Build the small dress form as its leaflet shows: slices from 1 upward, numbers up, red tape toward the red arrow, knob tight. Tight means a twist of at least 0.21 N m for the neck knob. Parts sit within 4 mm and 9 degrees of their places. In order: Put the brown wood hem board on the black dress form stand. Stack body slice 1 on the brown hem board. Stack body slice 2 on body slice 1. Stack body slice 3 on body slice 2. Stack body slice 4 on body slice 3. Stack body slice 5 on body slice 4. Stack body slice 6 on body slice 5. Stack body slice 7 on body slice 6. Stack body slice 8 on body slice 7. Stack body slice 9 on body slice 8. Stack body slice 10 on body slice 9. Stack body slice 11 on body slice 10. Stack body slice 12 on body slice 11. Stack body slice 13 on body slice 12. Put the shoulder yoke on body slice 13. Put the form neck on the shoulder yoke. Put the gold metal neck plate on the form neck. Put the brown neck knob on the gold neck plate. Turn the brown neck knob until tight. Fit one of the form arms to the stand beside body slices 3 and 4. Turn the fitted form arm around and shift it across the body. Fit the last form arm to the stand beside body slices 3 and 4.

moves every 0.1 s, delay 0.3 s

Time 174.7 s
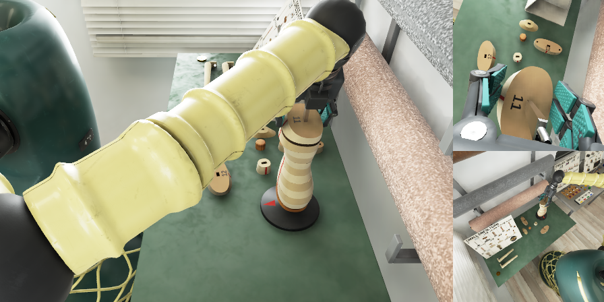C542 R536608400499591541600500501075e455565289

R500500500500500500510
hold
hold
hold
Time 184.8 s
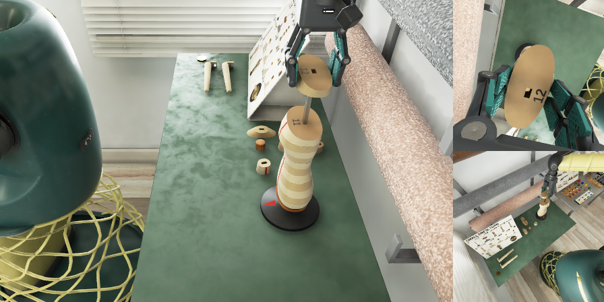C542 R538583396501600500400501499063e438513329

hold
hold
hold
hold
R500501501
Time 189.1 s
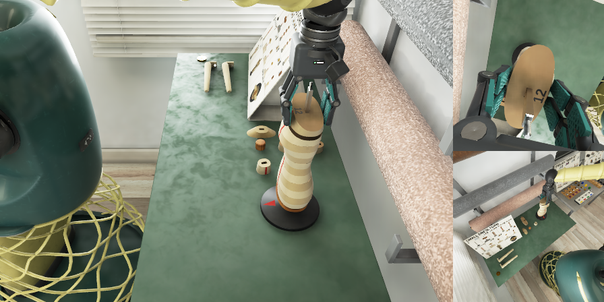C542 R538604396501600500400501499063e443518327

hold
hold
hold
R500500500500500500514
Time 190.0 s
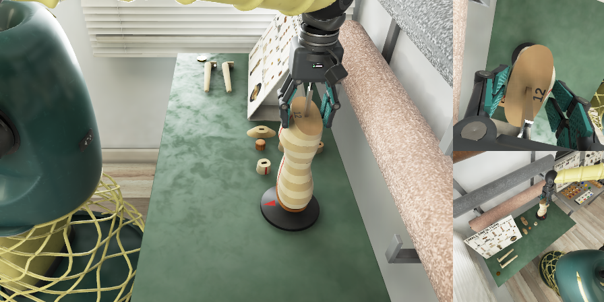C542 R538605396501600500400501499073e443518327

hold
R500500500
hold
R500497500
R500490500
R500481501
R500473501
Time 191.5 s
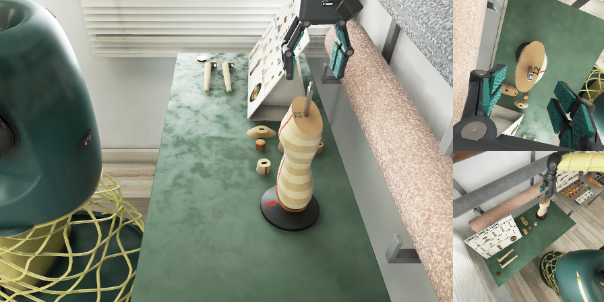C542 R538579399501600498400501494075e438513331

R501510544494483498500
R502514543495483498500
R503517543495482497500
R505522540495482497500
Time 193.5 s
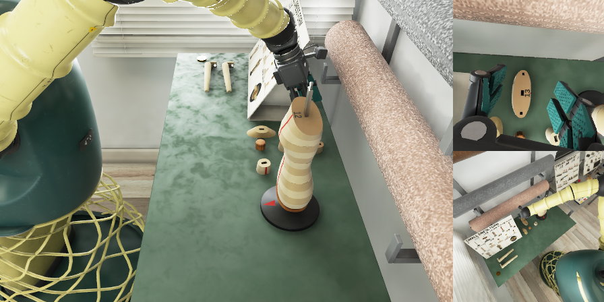C542 R554641450546588490480500402075e468528369

R501534499500495498500
R500526499
R500518499
R500512499
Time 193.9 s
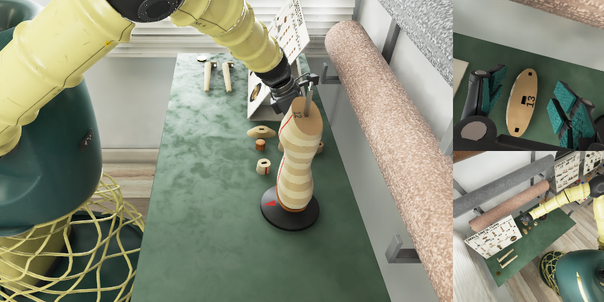C542 R555659450552585498497500400075e474535371

R500507499
hold
hold
hold
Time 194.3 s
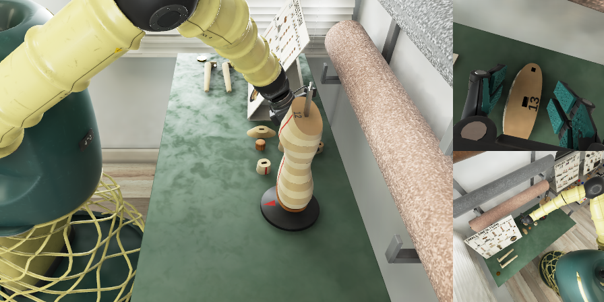C542 R555666449553585498497500400075e477538373

R500500500500500500465
hold
hold
hold
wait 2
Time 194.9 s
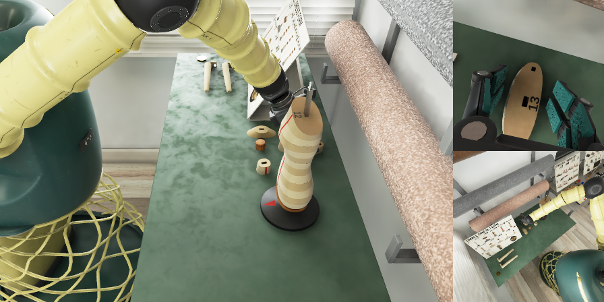C542 R555666449553585498497500400063e477539373

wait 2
R499493500
R499486501
R499477501
R499472500
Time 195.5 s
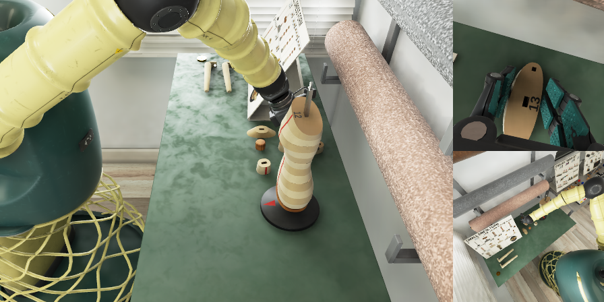C542 R555666449553585498497500400051e477539373

R499464500
R498459500
R497457499500503500500
R497457496500508500500
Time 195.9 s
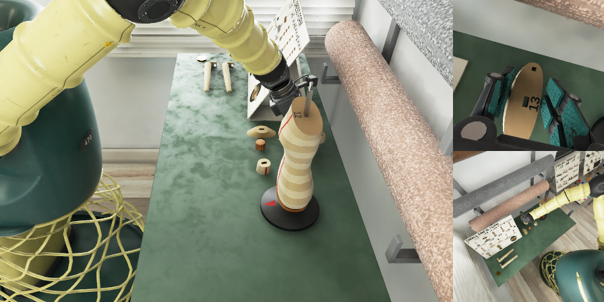C542 R555656450553585498498500400051e474535370

R497456495500513500500e480479503
R496456494500516500500e480478509
R495456494500518500500
R495457493500519500500
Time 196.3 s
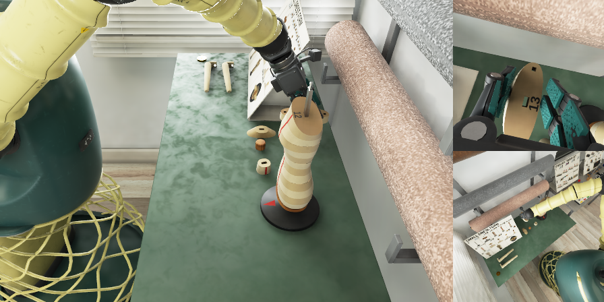C542 R554637448553585495490500401051e467527366

R495458492499519500500
R494458491499518500500
R494458490499518500500
R495458489500519500500
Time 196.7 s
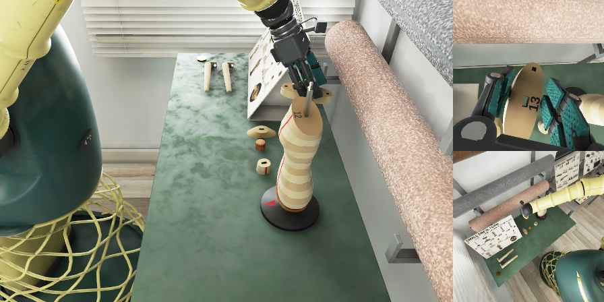C542 R551618445550585482464501407051e458518369

R495458489500519500500
R494458489499518500500
R493459486499518500500
R493460482500519500500
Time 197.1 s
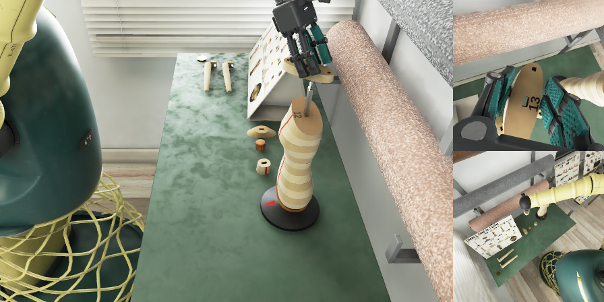C542 R549600441543585469440501420051e451512372

R493463477500519501500
R493466472499519501500
R493473467499519500500
R493479463499519500500
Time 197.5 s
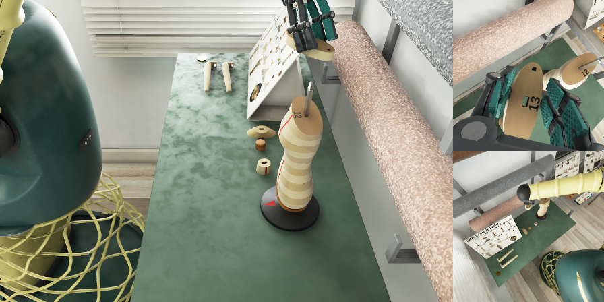C542 R546583434533585459421501439051e444507375

R494487459499518500500
R494494457500518500500
R493500456500519500500
R492502457499518500500
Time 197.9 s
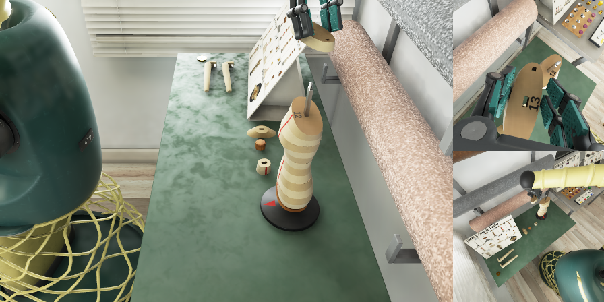C542 R542572420520585451407500462051e439504373

R494506461499517500500
R495510467500515501500
R498514477500511501500
R499515487499508500500
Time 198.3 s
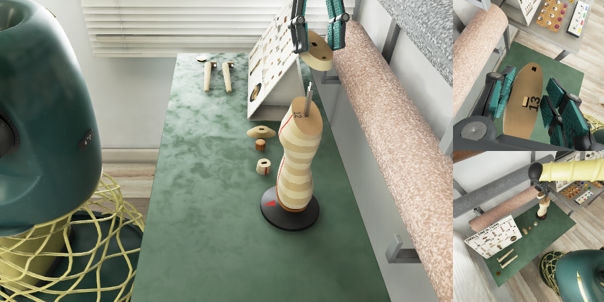C542 R539572401507585448401501488051e436503367

R499512496
R499507500
R499503500
hold
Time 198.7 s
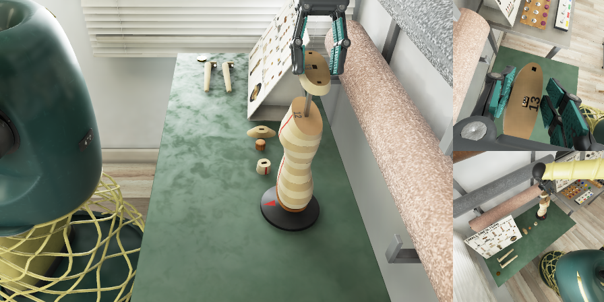C542 R538578393498585447400500503051e437503364

hold
hold
hold
hold
R501500500500498500500
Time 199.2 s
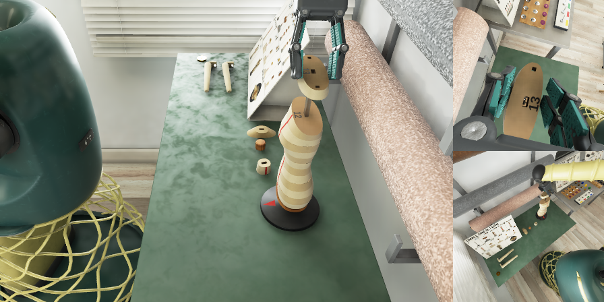C542 R538579393498585447400500503051e438504364

R501501500500496500500
R501502500500496500500
R500502500
R500502500
R500503500
R500504500
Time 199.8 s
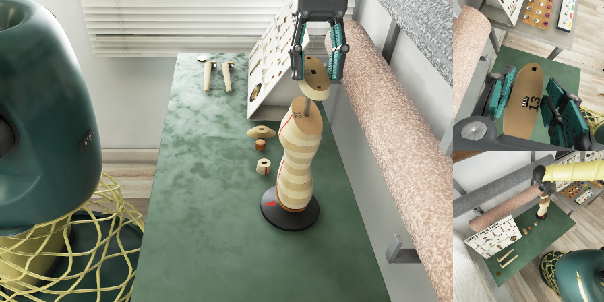C542 R538580392500585447400500499051e437504363

R500504500
R500504500
R500504500
R500503500
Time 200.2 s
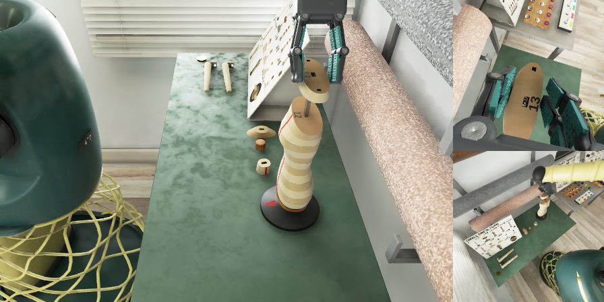C542 R538581392501585447400500499051e438504363

R499502500
R499502500
R500503500
R500503501
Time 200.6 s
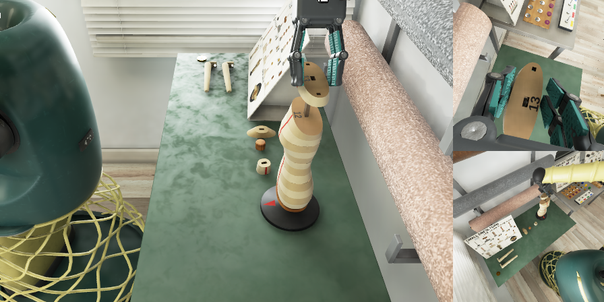C542 R538583392501585447400500499051e438504363

R500503501
R500504500
R500504500
R500504500
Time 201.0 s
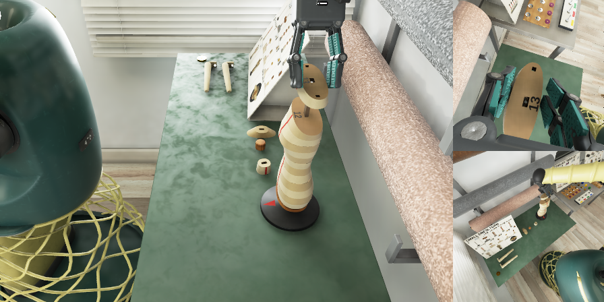C542 R538584392501585447400500499051e438504363

R500505500
R500506500
R500505500
R499503500
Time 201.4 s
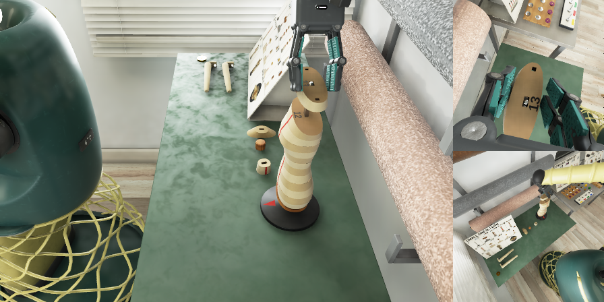C542 R538586392501585447400500499051e439504363

hold
R500500500
hold
hold
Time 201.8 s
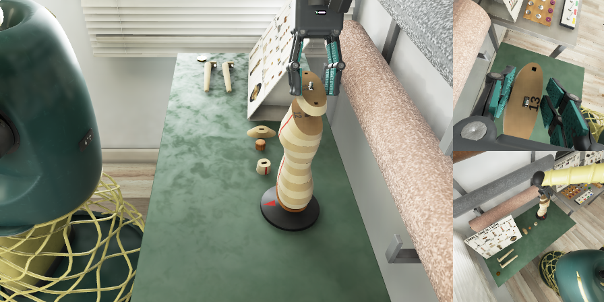C542 R538588392501585447400500499051e439505363

R500502500
R500505500
R500508500
R500511500
R500513500
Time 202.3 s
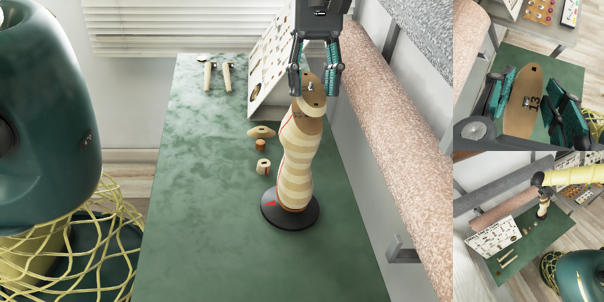C542 R538588392501585447400500499051e439505363

R500514500
R500512500
R500509500
R500506500
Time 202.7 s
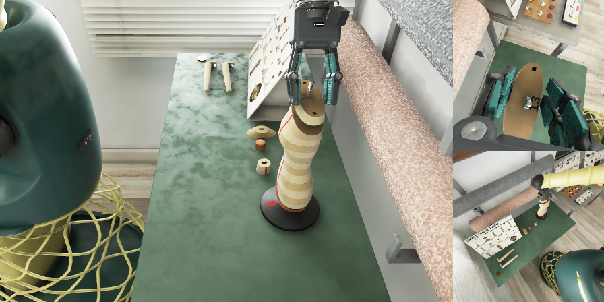C542 R538593392501585447400500499051e441506363

R500504500
R500502500
R500501500
hold
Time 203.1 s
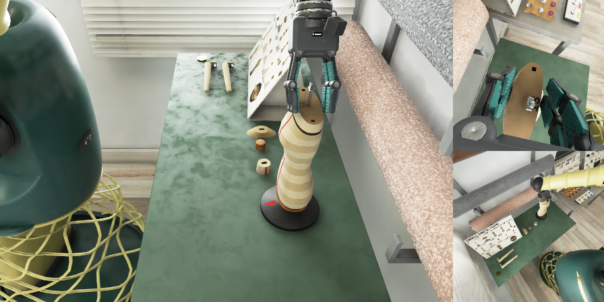C542 R538597392501585447400500499051e442506363

hold
hold
R500500500500500500515
R500500500500500500509
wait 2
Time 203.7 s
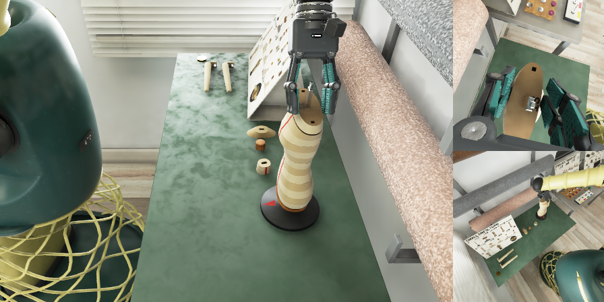C542 R538597392501585447400500499051e442507363

hold
hold
hold
hold
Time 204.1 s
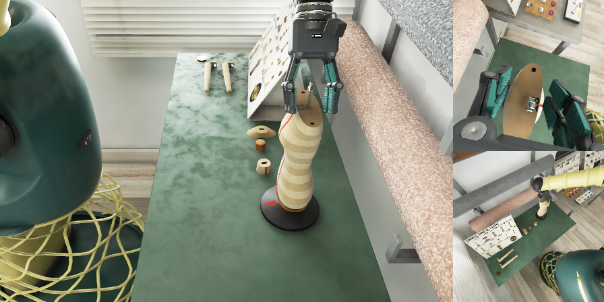C542 R538597392501585447400500499060e442507363

R500494503
R500487506
R500479509
R499472511
R500465514500497500500
R499462517500492500500
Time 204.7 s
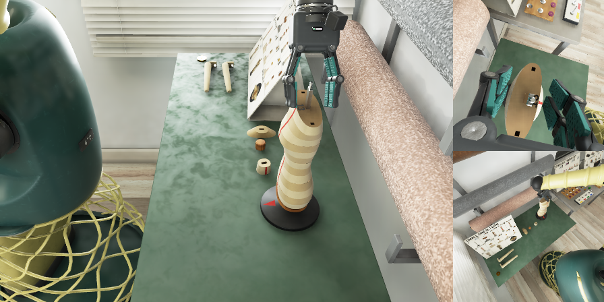C542 R538594394501585447400500499060e442506364

R496471525500487500500
R493483534500484500500
R491497540500482500500
R489507541500482500500
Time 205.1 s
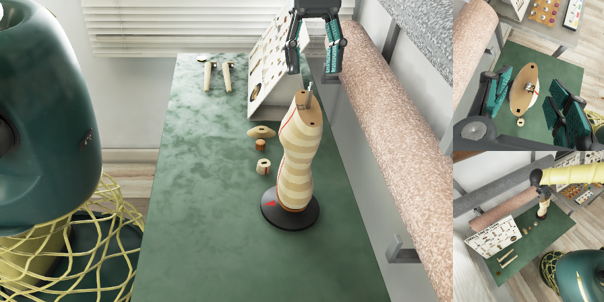C542 R538579401505585447400500491060e438504366

R488512541500482500500
R488513541500482500500
R488515541500482500500
R489518540501482500500
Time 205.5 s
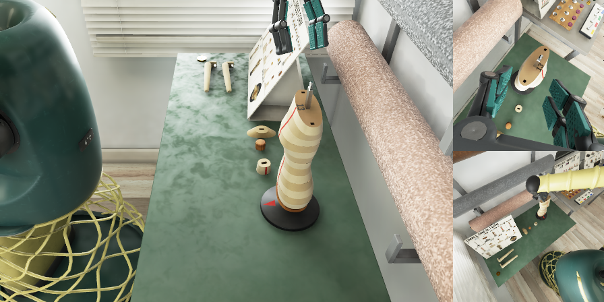C542 R534579417519585450406500465060e435502370

R490522538501482500500
R491524536501482500500
R493528534501482500500
R494531531501482500500
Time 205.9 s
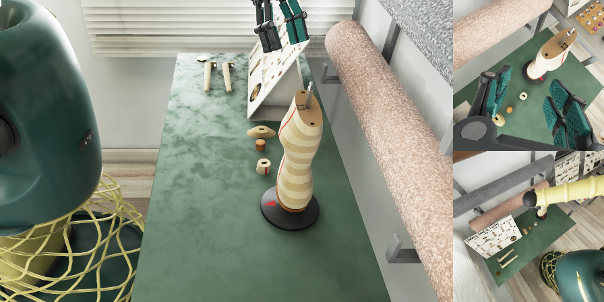C542 R529586435531584457419500441060e434501374

R497535528500482500500
R498537525500481500500
R500540521501481500500
R501542517501482500500
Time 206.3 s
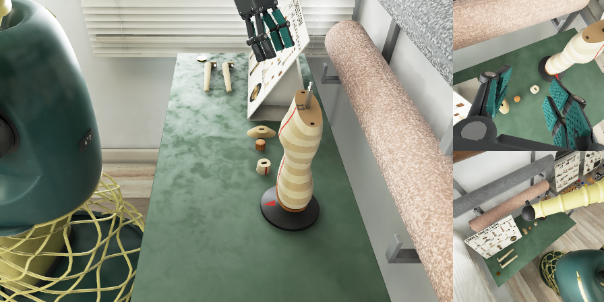C542 R526598449542584467438500422060e438503377

R502543515501482500500
R502543514501482500500
R502544512501482500500
R503544510500482500500
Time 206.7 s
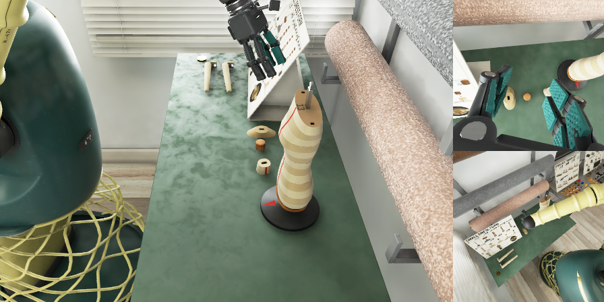C542 R526616458549584479461500408060e445508379

R503545509500483500500
R502544508501485500500
R502544505501489500500
R502544503500492500500
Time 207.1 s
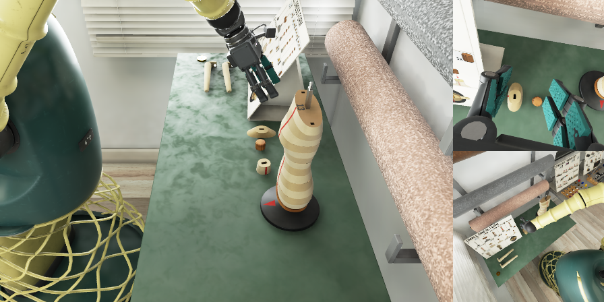C542 R527634464553584492487499401060e454514380

R501542501
R501537500
R501529499501500500500
R501521500e507510509
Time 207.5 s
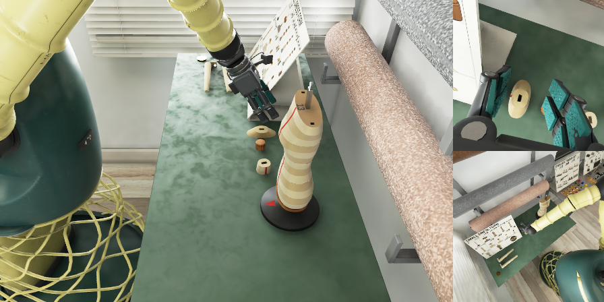C542 R528653466553585501502499400060e463522383

R500514500
R500508500
R501503500
hold
